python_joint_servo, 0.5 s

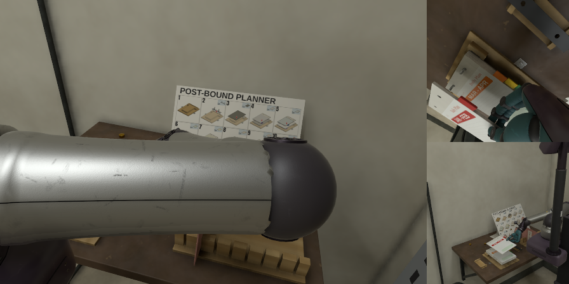R joints 74 92 63 104 140 -46 -88, 448 37 145, 8 100 -3, -3 -2 -100, 0, tips 15 40 124, 24 54 125, 7 54 125, -10 42 56, -22 41 51. Torso joints 877. Base. Camera -56 -287 592, 84 9 -53, 15 -99 7
arm.servo_j([1.294, 1.613, 1.092, 1.823, 2.451, -0.809, -1.543])
arm.gripper.move(0.000)
arm.move_thumb(0.015, 0.040, 0.124)
arm.move_index(0.024, 0.054, 0.125)
arm.move_middle(0.007, 0.054, 0.125)
arm.move_ring(-0.010, 0.042, 0.056)
arm.move_little(-0.022, 0.041, 0.051)
torso.move(0.877)
base.move(0.000, 0.000, 0.000)

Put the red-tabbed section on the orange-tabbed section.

arm.servo_j([1.280, 1.674, 1.058, 1.786, 2.425, -0.794, -1.573])
arm.move_thumb(0.018, 0.064, 0.113)
arm.move_index(0.021, 0.043, 0.120)
arm.move_middle(0.006, 0.044, 0.119)
arm.move_little(-0.021, 0.040, 0.052)
